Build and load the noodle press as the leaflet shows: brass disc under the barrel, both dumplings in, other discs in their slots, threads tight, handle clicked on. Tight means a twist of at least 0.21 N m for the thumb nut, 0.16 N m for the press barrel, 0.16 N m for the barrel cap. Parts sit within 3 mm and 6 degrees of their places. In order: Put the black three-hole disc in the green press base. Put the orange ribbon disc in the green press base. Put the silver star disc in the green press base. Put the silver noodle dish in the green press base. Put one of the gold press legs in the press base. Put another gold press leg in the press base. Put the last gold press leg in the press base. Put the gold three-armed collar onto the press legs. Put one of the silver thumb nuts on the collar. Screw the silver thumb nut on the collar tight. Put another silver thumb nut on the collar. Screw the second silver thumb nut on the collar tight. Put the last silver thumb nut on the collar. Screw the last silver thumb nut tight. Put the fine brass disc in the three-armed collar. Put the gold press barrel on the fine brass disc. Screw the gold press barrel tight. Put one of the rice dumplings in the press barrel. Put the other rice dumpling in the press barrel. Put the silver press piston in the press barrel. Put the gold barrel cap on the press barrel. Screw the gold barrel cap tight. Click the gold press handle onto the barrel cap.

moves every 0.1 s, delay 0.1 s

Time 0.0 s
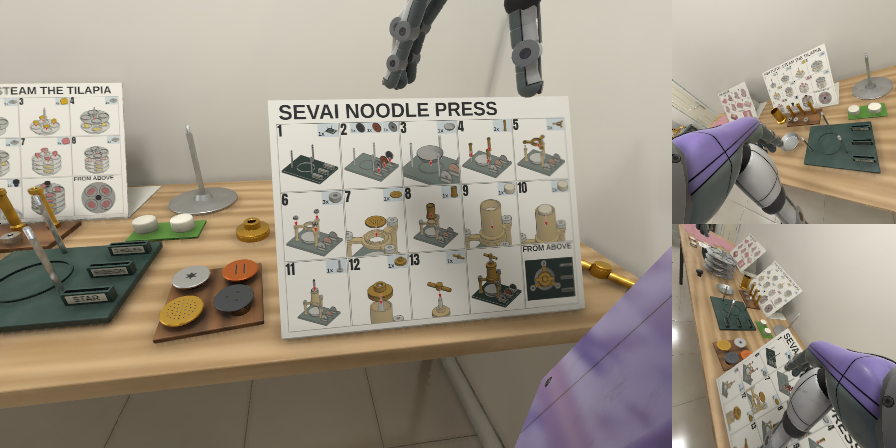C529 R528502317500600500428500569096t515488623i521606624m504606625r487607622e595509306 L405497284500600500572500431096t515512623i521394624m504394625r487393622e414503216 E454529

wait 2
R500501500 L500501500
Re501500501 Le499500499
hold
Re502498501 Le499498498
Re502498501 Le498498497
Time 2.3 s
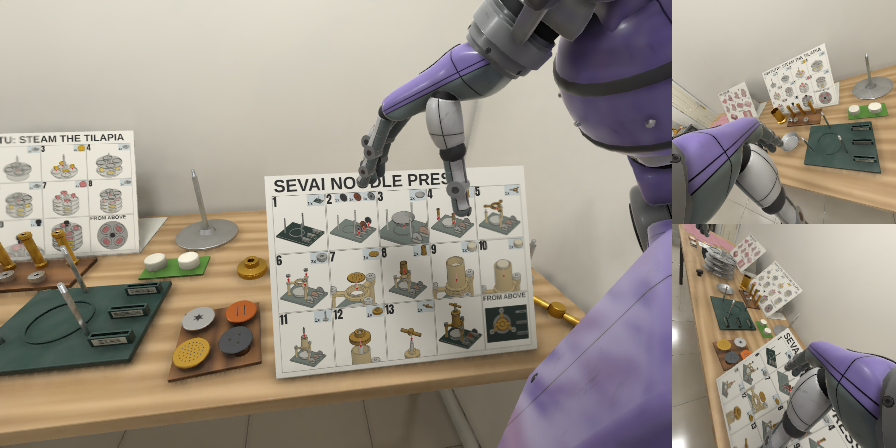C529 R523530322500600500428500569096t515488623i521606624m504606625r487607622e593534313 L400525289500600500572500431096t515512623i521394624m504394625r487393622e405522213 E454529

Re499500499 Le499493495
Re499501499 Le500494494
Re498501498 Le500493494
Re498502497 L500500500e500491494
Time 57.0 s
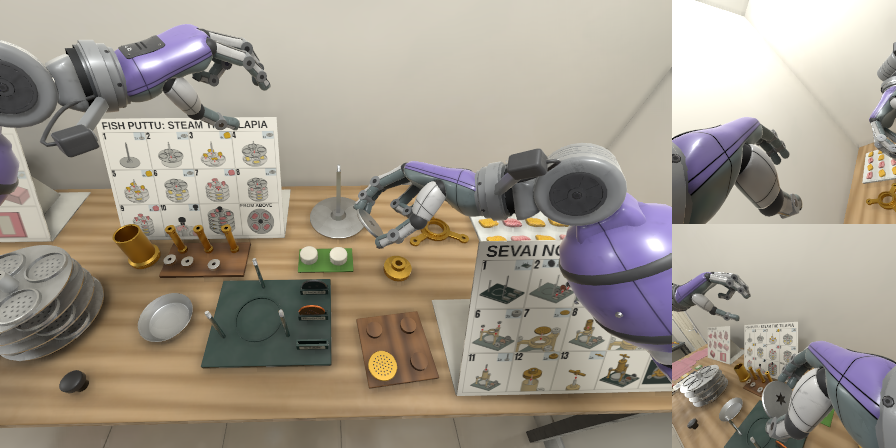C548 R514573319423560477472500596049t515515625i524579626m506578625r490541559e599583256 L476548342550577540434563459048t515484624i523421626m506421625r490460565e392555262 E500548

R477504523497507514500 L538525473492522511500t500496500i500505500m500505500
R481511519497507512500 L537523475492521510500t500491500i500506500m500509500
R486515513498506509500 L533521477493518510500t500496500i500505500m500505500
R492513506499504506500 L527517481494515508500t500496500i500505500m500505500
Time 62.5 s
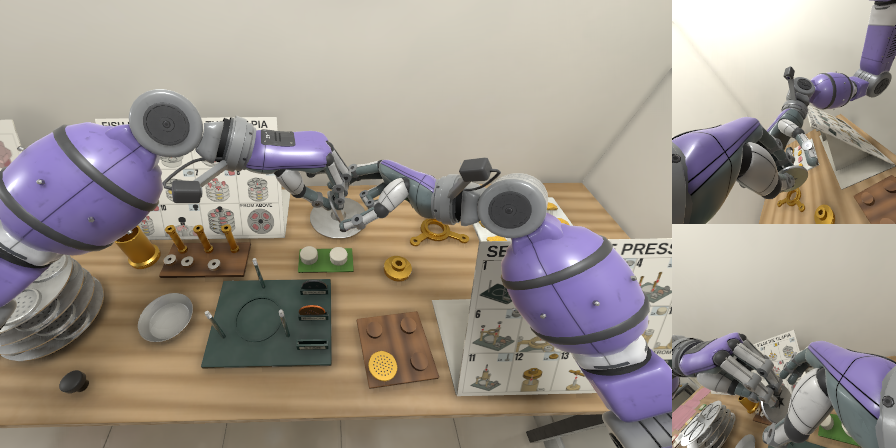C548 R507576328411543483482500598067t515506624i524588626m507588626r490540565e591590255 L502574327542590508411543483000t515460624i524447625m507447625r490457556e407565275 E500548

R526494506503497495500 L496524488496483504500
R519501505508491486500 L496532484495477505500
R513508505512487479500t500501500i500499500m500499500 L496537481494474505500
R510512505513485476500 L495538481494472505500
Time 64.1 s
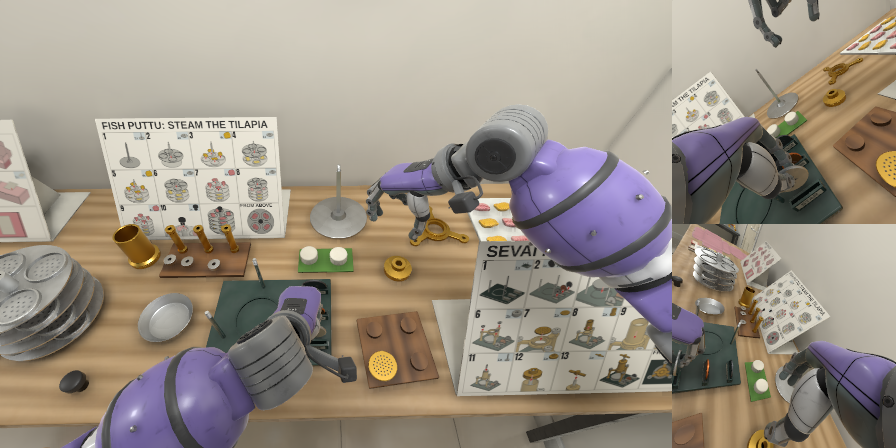C548 R529594335500600500423500564060t515510624i524585625m507585625r490540566e599571273 L492630301501600505501505400000t515460624i524447625m507447625r490457556e426599240 E500548

hold
hold
L500501500
L500503501
L500505501500500501500
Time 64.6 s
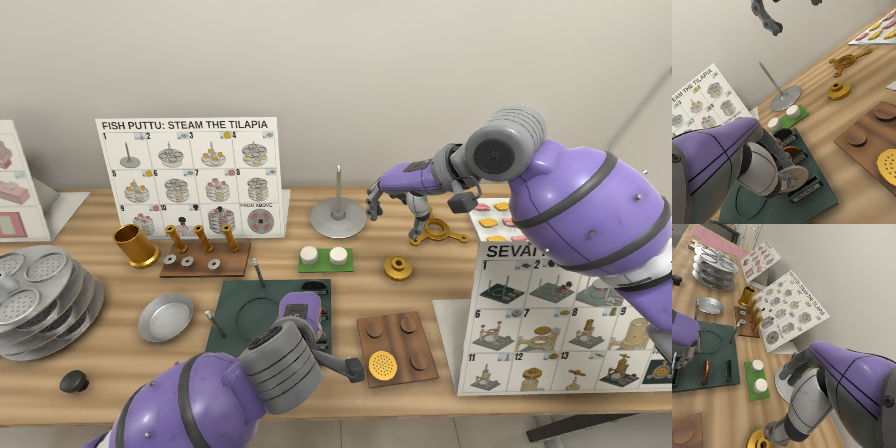C548 R529594335500600500423500564060t515510624i524585625m507585625r490540566e599571273 L492631301500600505503505400000t515460624i524447625m507447625r490457556e426599240 E500548

L500506501
L500506501
L500506501
L500506501500501500500
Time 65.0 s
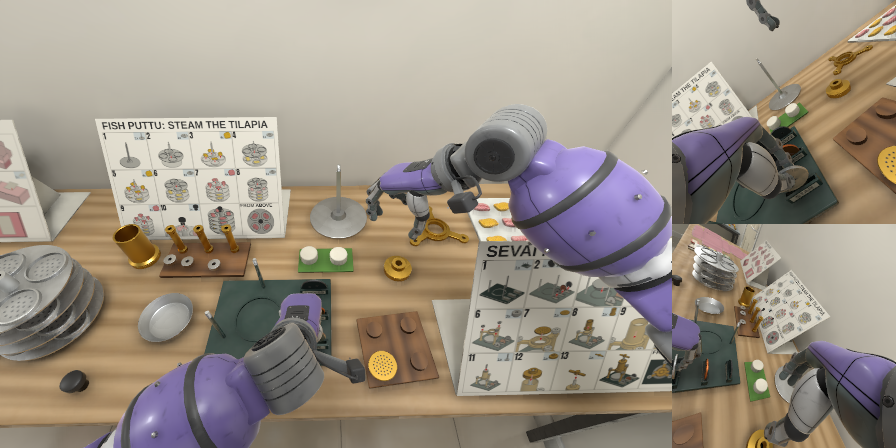C548 R529594335500600500423500564060t515510624i524585625m507585625r490540566e599571273 L492633301499600505503505400000t515460624i524447625m507447625r490457556e427599240 E500548

L500505500
L500505500
L500506500
L500506500
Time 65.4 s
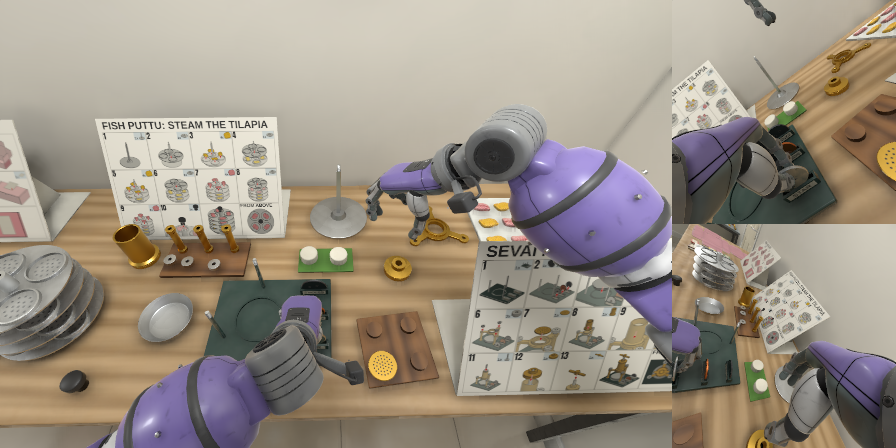C548 R529594335500600500423500564060t515510624i524585625m507585625r490540566e599571273 L492635302499600505502505400000t515460624i524447625m507447625r490457556e426599239 E500548

L500506500
L500506500
L500505500
L500505501
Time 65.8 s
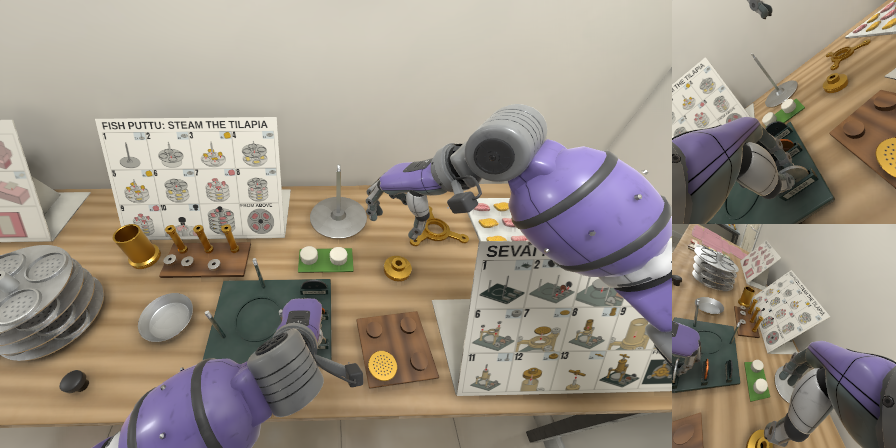C548 R529594335500600500423500564060t515510624i524585625m507585625r490540566e599571273 L492638302499600505502505400000t515460624i524447625m507447625r490457556e426599238 E500548

hold
L500500500
hold
L500500500
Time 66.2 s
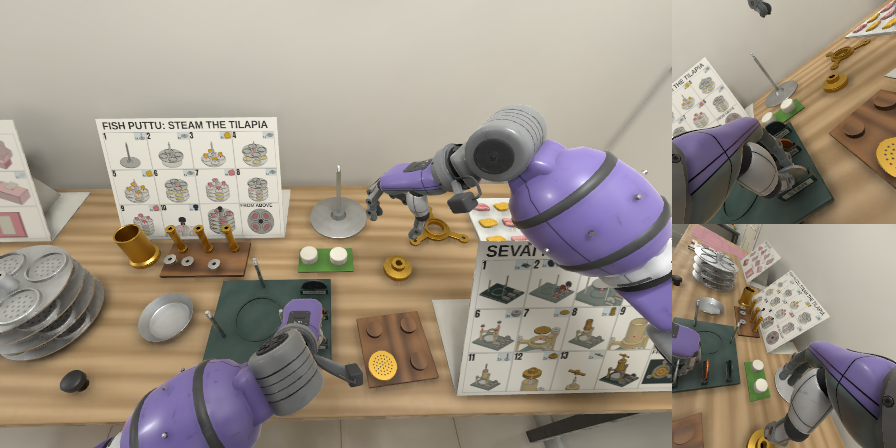C548 R529594335500600500423500564060t515510624i524585625m507585625r490540566e599571273 L492639302499600505502505400000t515460624i524447625m507447625r490457556e426599239 E500548

hold
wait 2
Lt501489496i499506498m499506497
Lt500497499i500501499m500502499
Lt500501500i500499500m500499500
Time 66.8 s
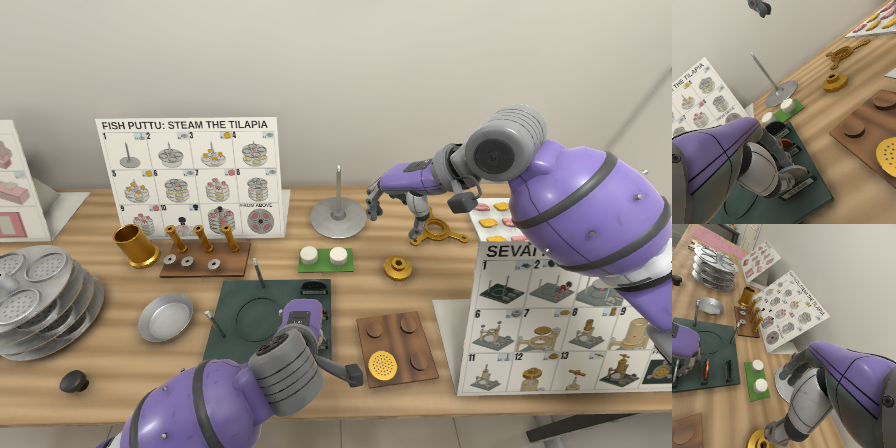C548 R529594335500600500423500564060t515510624i524585625m507585625r490540566e599571273 L492638302499600505502505400000t515461624i524446625m507446625r490457556e426599238 E500548

Lt500501500i500498500m500498500
Lt500501500i500498500m500498500
Lt500502500i500498500m500498500
Lt500504500i500497500m500497500
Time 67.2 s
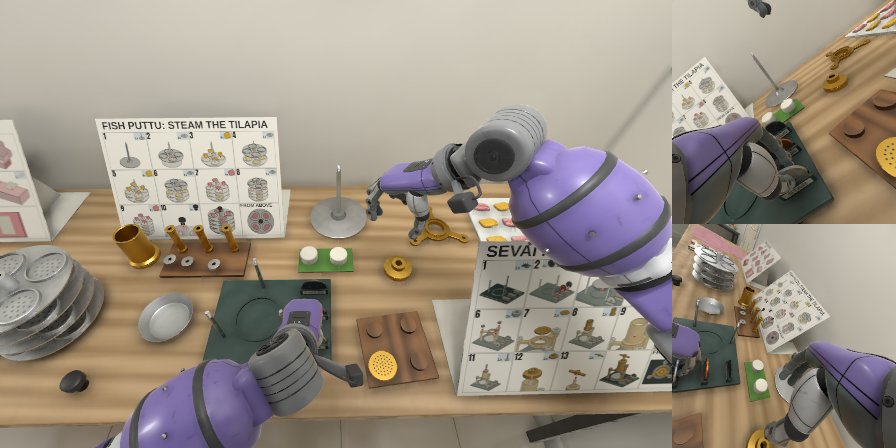C548 R529594335500600500423500564060t515510624i524585625m507585625r490540566e599571273 L492638302499600505502505400004t515463624i524444625m507444625r490457556e426599238 E500548

Lt500503500i500496500m500496500r500501502
Lt500502500m499497500r500501505
Lm499498500r500501506
Lt500504500i500496500m499496500r500501506
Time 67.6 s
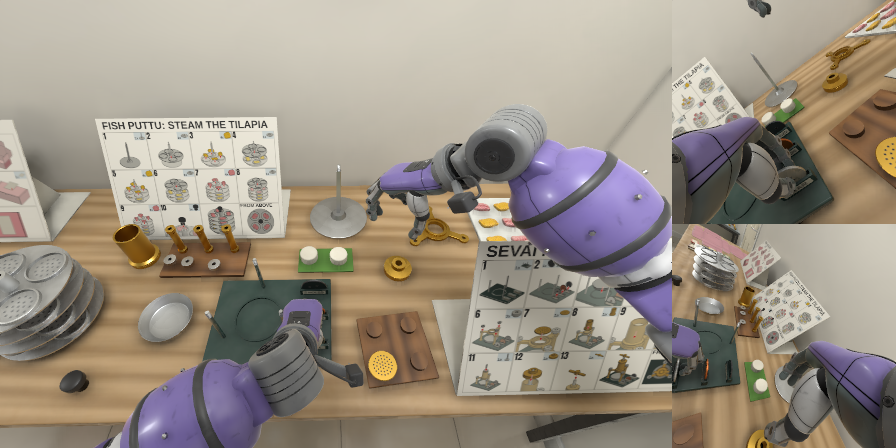C548 R529594335500600500423500564060t515510624i524585625m507585625r490540566e599571273 L492639302499600505502505400011t515466624i524440625m507440625r490458558e426599238 E500548

L500498500t500506500i499495500m500494500r500501505
L499494500
L499483500
L500472500i500499500r500500501
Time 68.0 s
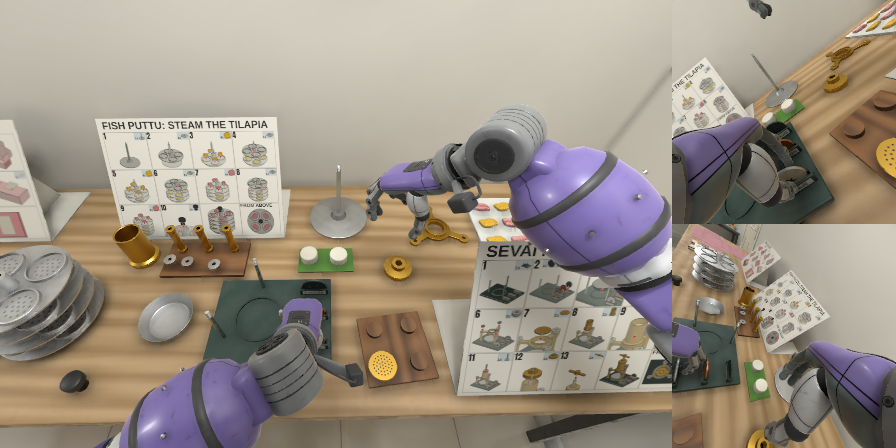C548 R529594335500600500423500564060t515510624i524585625m507585625r490540566e599571273 L492637302499600505502505400022t515471624i523435625m507434625r490460565e426599239 E500548

L500460500498501500500
L500456500496503500500e505497520
L498457501495505500500m500501500e504495525
L491461504494506501500t500499500
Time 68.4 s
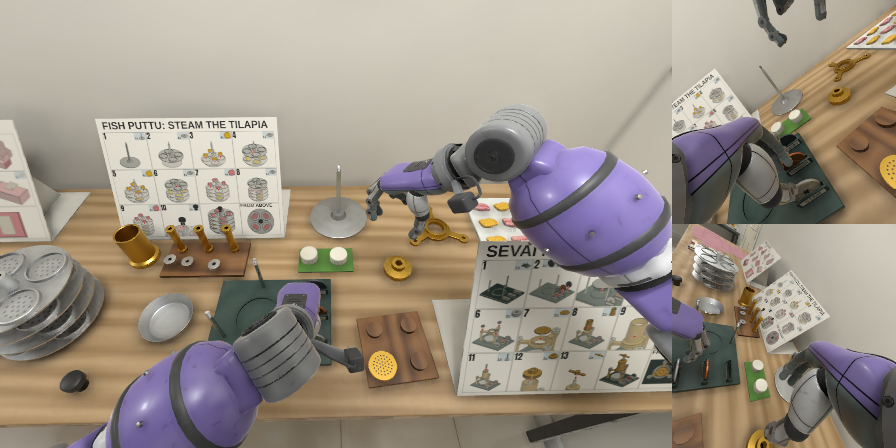C548 R529594335500600500423500564060t515510624i524585625m507585625r490540566e599571273 L492623302500600503501503400023t515472624i523434625m507434625r490460566e428599243 E500548

L477469511492507501500t501495499i500502499m500503499r500500499
L464476517491508501500t500501500i501500500m499500500r501500500
L455486521491508502500t500497500i500502500m500502500
L450493523491508502500t500493498i499504499m500504499r500500497
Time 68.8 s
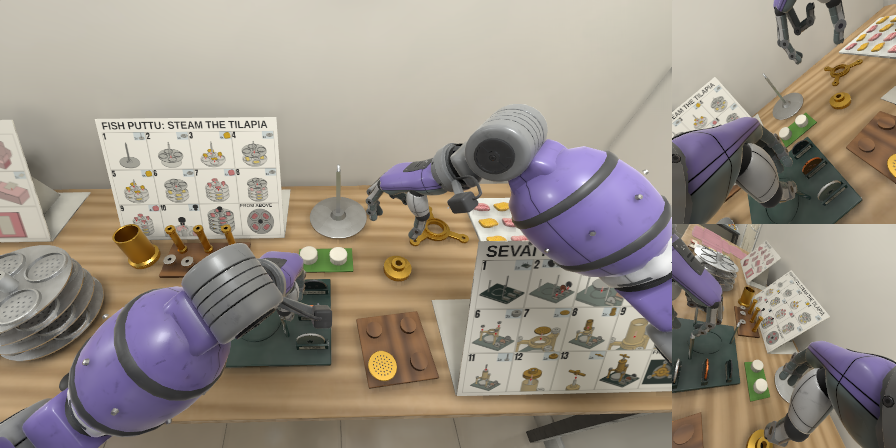C548 R529594335500600500423500564060t515510624i524585625m507585625r490540566e599571273 L481608306498600491489491401020t515470624i524435625m506436625r490460565e420592253 E500548

L447497524491508502500t500501500i500499500m500499500r500500499
L448499522492508502500t500504501i500499501m500498501r500500501
L447500524492507502500
L448500524492507502500i500499500
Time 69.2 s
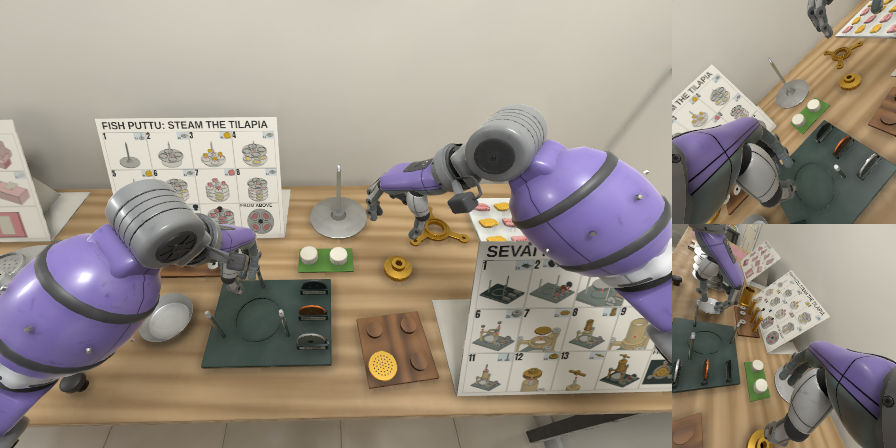C548 R529594335500600500423500564060t515510624i524585625m507585625r490540566e599571273 L458607315493598479478478405019t515470624i524436625m506436625r490460565e406582253 E500548

L448501524492507502500i501500500
L449503523492508502500t500499500i500501500m500501500
L450507523492509502500i500501500
L454513521491509503500
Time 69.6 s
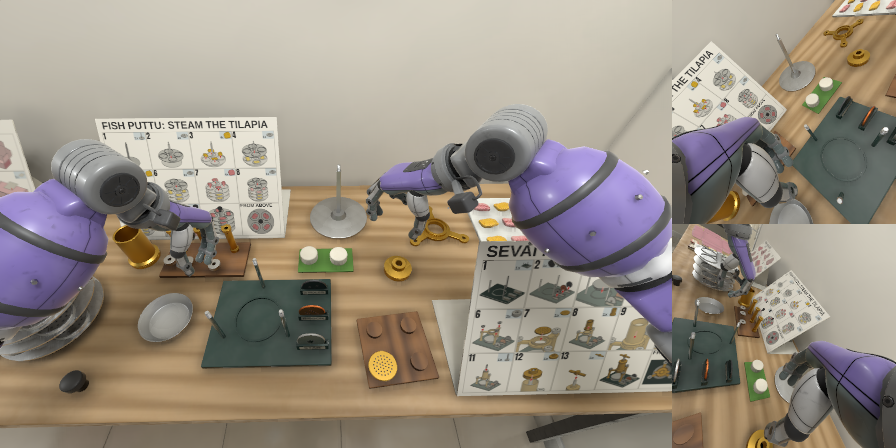C548 R529594335500600500423500564060t515510624i524585625m507585625r490540566e599571273 L439608323489594469470467411020t515471624i524436625m506436626r490460566e401576255 E500548

L462523517492508503500
L476531511494507503500
L489537505495506503500
L497538502496505503500
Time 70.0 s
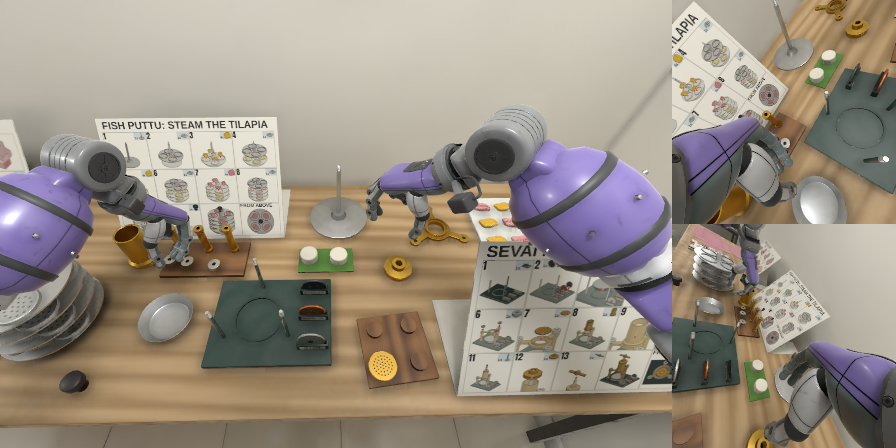C548 R529594335500600500423500564060t515510624i524585625m507585625r490540566e599571273 L423616330482590460461456419019t515470624i524436625m506436626r490460566e402573260 E500548

L501532501497504503500
L501523500498503502500
L501511500
hold
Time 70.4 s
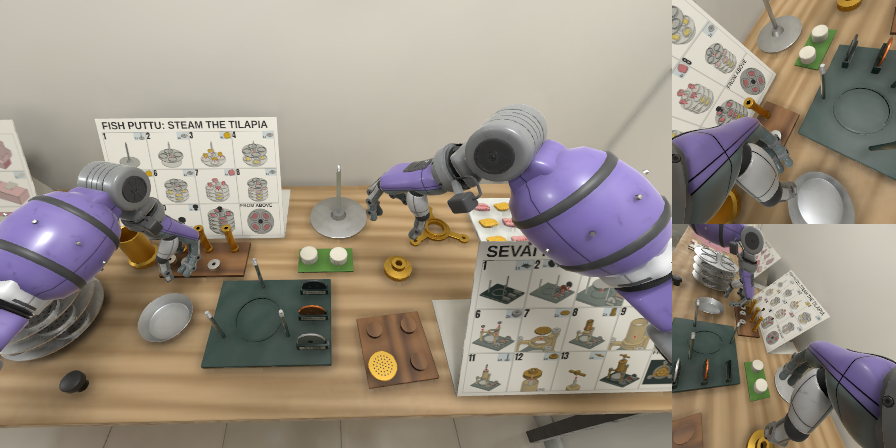C548 R529594335500600500423500564060t515510624i524585625m507585625r490540566e599571273 L422630330476587456457450425019t515470624i524436625m506436626r490460566e406576263 E500548

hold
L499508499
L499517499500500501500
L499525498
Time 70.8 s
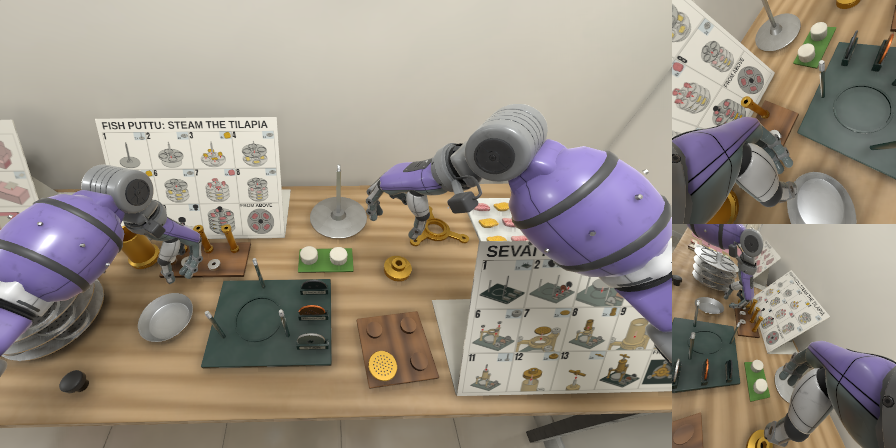C548 R529594335500600500423500564060t515510624i524585625m507585625r490540566e599571273 L422631331476587457457450424019t515470624i524436625m506436626r490460566e406576263 E500548

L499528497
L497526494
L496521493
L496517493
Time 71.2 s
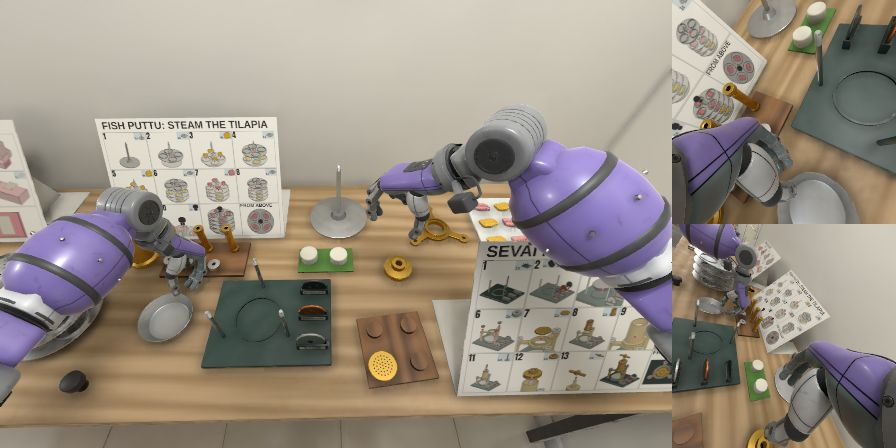C548 R529594335500600500423500564060t515510624i524585625m507585625r490540566e599571273 L421641329475586456458450425019t515470624i524436625m506436626r490460566e408579261 E500548

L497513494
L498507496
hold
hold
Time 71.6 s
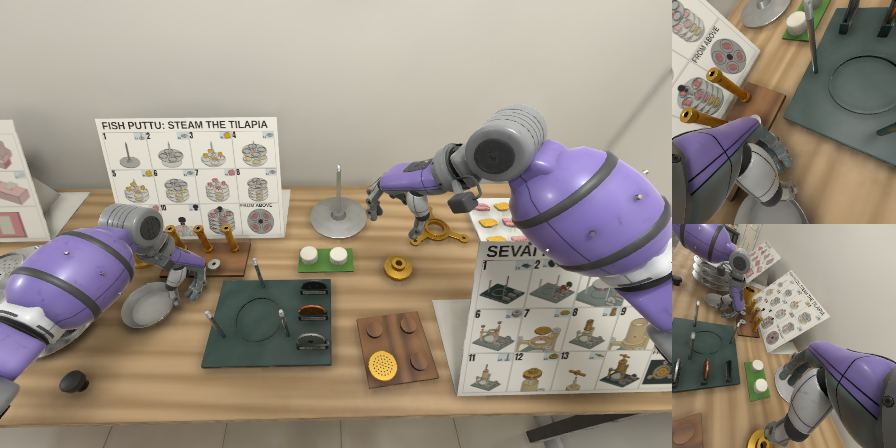C548 R529594335500600500423500564060t515510624i524585625m507585625r490540566e599571273 L420647326475587456458450424019t515470624i524436625m506436626r490460566e408580259 E500548

hold
L502492505
L505483509
L506472510
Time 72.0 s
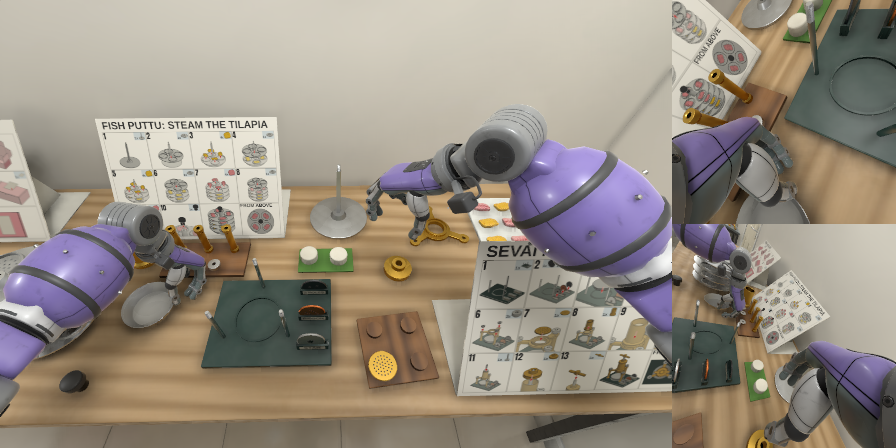C548 R529594335500600500423500564060t515510624i524585625m507585625r490540566e599571273 L421644328475587457458450424019t515470624i524436625m506436626r490460566e408580261 E500548

L505466508
L499468508
L491476510
L482487513
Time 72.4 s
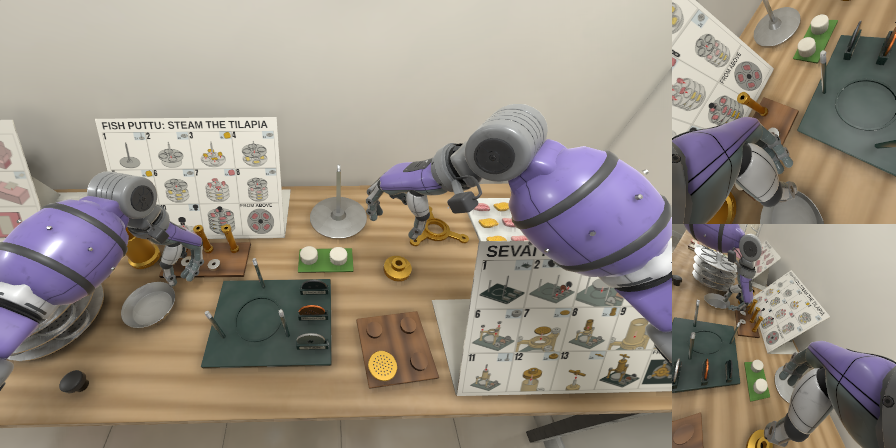C548 R529594335500600500423500564060t515510624i524585625m507585625r490540566e599571273 L420632332475587457458450424019t515470624i524436625m506436626r490460566e407576264 E500548

L475493516
L477498513
L483499510
L491500505
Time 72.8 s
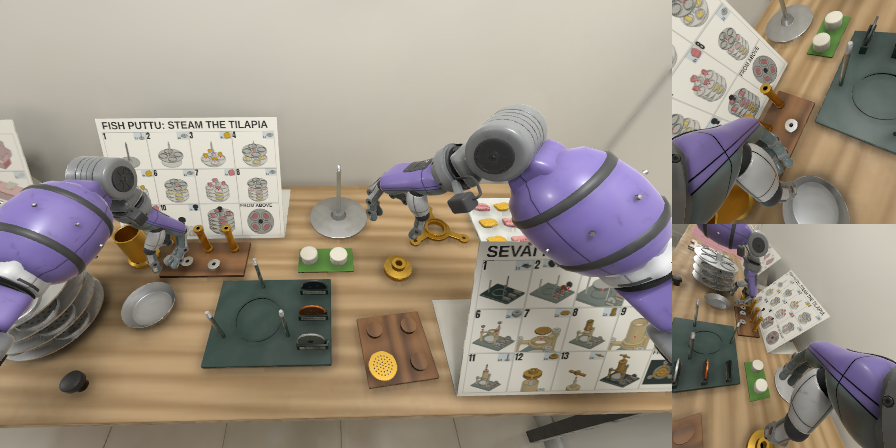C548 R529594335500600500423500564060t515510624i524585625m507585625r490540566e599571273 L412630337476587456458450424019t515470624i524436625m506436626r490460566e407573267 E500548

hold
hold
hold
L499509499
L498518498
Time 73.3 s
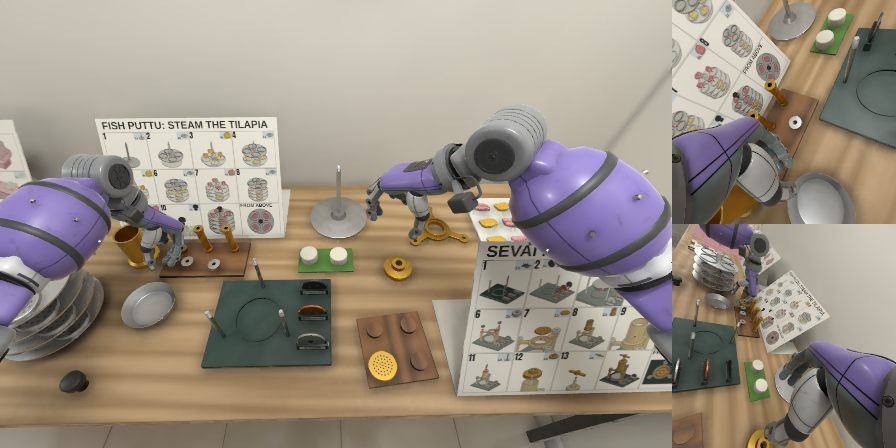C548 R529594335500600500423500564060t515510624i524585625m507585625r490540566e599571273 L410630338475587457458450424019t515470624i524436625m506436626r490460566e407572269 E500548

L498525497
L498527496
L497527494
L496522493
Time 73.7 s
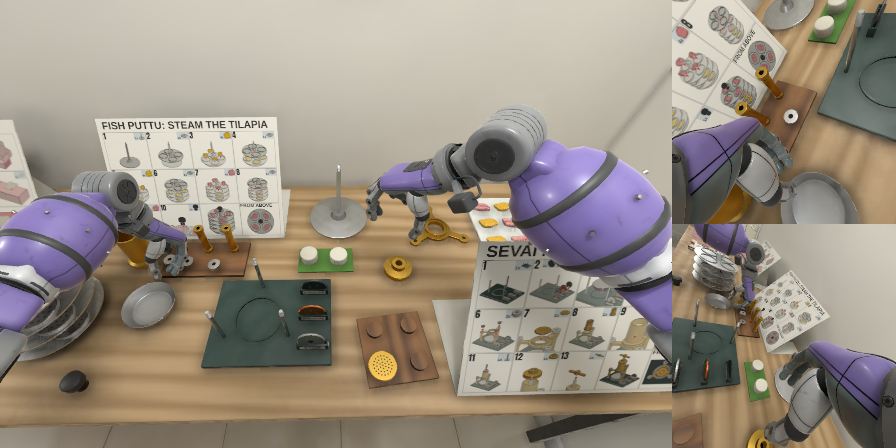C548 R529594335500600500423500564060t515510624i524585625m507585625r490540566e599571273 L410639337475586456458450425019t515470624i524436625m506436626r490460566e409575268 E500548

L496517493
L496513494
L498509496m500498500
Lm500496500
